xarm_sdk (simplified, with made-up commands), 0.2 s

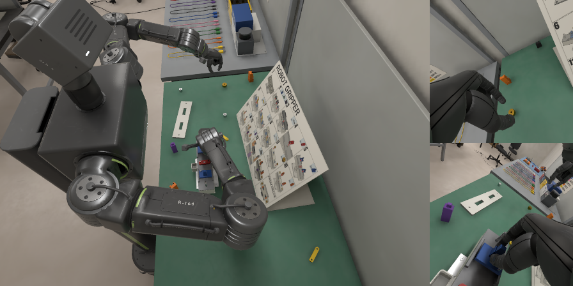R 279 107 119, -12 2 -99, 2 100 1, 2, tips 13 28 104, 13 48 106, 5 37 54, -8 35 48, -18 35 44. L 364 442 200, 0 -1 -100, -88 -48 0, 12, tips 13 -22 105, 13 -57 106, 6 -36 62, -8 -34 56, -18 -33 50. Base. Camera 329 -423 912, 0 56 -83, 99 -9 -7
right.set_servo_cartesian([279.0, 106.9, 119.4, 179.2, -7.0, 178.8])
right.set_gripper_position(21)
right.move_thumb(12.8, 28.1, 104.0)
right.move_index(13.3, 48.5, 105.5)
right.move_middle(5.4, 37.0, 53.8)
right.move_ring(-8.1, 35.2, 48.4)
right.move_little(-18.4, 35.0, 43.6)
left.set_servo_cartesian([363.8, 442.0, 200.4, 179.8, -0.3, -61.4])
left.set_gripper_position(124)
left.move_thumb(12.9, -22.3, 104.7)
left.move_index(13.0, -56.9, 105.6)
left.move_middle(5.6, -36.4, 61.9)
left.move_ring(-8.5, -33.5, 55.6)
left.move_little(-17.9, -32.8, 50.0)
base.move(0.0, 0.0, 0.0)

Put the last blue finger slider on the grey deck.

right.set_servo_cartesian([278.8, 107.0, 114.9, 179.1, -7.0, 178.7])
right.set_gripper_position(0)
right.move_thumb(13.7, 35.3, 101.9)
right.move_index(15.1, 41.1, 103.2)
right.move_middle(5.4, 36.9, 53.6)
right.move_ring(-8.1, 35.3, 48.4)
right.move_little(-18.2, 35.0, 43.5)
left.set_servo_cartesian([363.8, 442.1, 200.3, 179.8, -0.3, -61.4])
left.set_gripper_position(126)
left.move_thumb(13.0, -22.8, 104.7)
left.move_index(12.6, -55.9, 105.6)
left.move_middle(5.6, -36.5, 62.0)
left.move_ring(-8.5, -33.7, 54.9)
left.move_little(-17.2, -32.5, 49.6)
base.move(0.0, 0.1, 0.0)
